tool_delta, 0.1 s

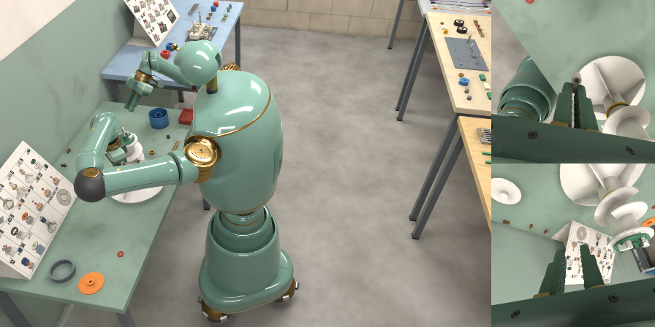R -468 982 1374, -46 76 -45, 70 0 -71, 20. L -449 1030 1051, 0 100 0, -61 1 79, 5. Base. Camera 1992, 0 69 73, 100 0 0

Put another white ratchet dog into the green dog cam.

R500500500 L492516485500500518499 B500500500
